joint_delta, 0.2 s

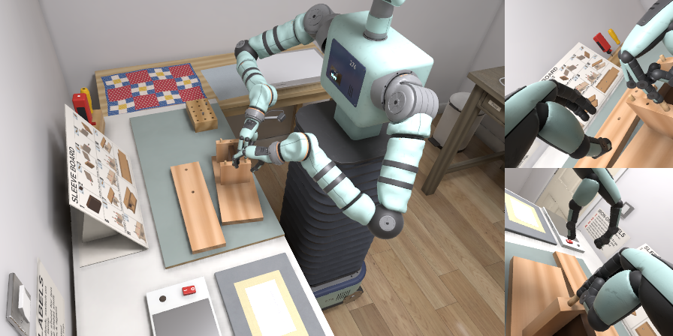R joints 44 43 -68 126 29 -63 78, 376 2 1007, 20 29 -94, 73 59 34, 0, tips 18 37 68, 15 40 104, 5 36 63. L joints 22 40 -36 131 42 -74 58, 407 81 1042, 26 -25 -93, -82 44 -35, 36, tips 13 -15 105, 18 -64 106, 4 -64 105. Torso joints 371. Base. Camera 721 860 1867, -28 -65 -70, -93 35 5

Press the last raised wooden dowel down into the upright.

R494496494485490511495500t500500500i500499500m500500500 L502500500498502501499501t500501500i500500500m500499500 B500500500
